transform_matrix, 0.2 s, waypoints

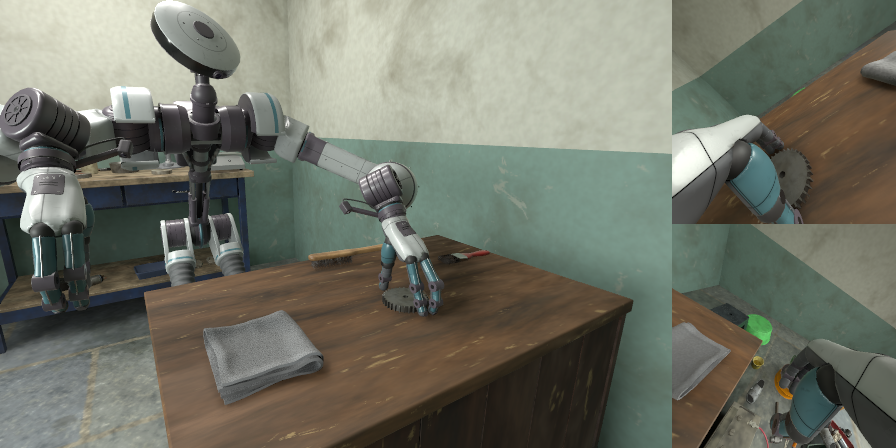R 743 -311 153, 1 0 -100, 100 -8 1, 42, tips 22 27 153, 30 89 154, 6 90 154. L 773 261 17, 3 0 -100, -100 0 -3, 119, tips 21 14 152, 30 -126 155, 6 -130 154. Camera 1335 -234 369, -84 48 -25, 50 87 0
right matrix: 0.082 0.997 0.005 0.743 0.997 -0.082 0.002 -0.311 0.002 0.005 -1.000 0.153; gripper: 0.042; thumb: 0.022 0.027 0.153; index: 0.030 0.089 0.154; middle: 0.006 0.090 0.154
left matrix: -0.003 -1.000 0.027 0.773 -1.000 0.003 0.004 0.261 -0.004 -0.027 -1.000 0.017; gripper: 0.119; thumb: 0.021 0.014 0.152; index: 0.030 -0.126 0.155; middle: 0.006 -0.130 0.154

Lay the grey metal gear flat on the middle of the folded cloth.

right matrix: 0.082 0.997 0.011 0.743 0.997 -0.082 -0.001 -0.311 0.000 0.011 -1.000 0.153
left matrix: -0.013 -1.000 0.016 0.773 -1.000 0.013 0.000 0.261 0.000 -0.016 -1.000 0.013; gripper: 0.098; thumb: 0.021 0.002 0.154; index: 0.030 -0.123 0.154; middle: 0.006 -0.121 0.155
